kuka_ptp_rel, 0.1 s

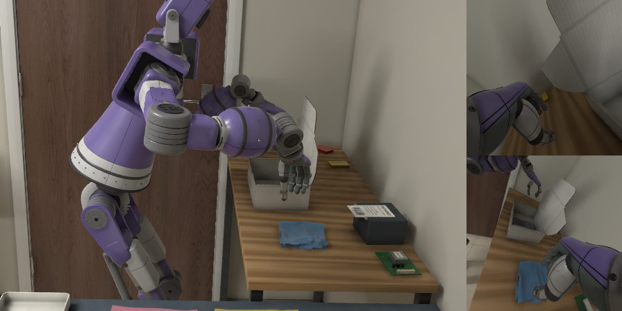R joints 82 84 -68 114 108 -55 -41, 408 -283 153, 0 1 -100, 47 88 1, 44, tips 15 17 124, 21 76 126, 4 76 125, -13 77 121. L joints 18 24 11 139 19 -89 16, 423 284 128, 20 2 -98, -97 -11 -21, 42, tips 15 -19 125, 21 -75 126, 4 -75 125, -13 -76 121. Torso joints 475. Base. Camera 222 -1705 748, 2 94 -33, 100 0 6

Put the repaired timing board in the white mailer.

R: PTP_REL {A1 0.05, A2 0.03, A3 0.02, A4 0.25, A5 -0.18, A6 0.02, A7 0.28}
R: GRIP(43.8)
L: PTP_REL {A1 -0.16, A2 0.03, A3 0.25, A4 0.02, A5 0.21, A6 0.12, A7 -0.07}
L: GRIP(41.5)
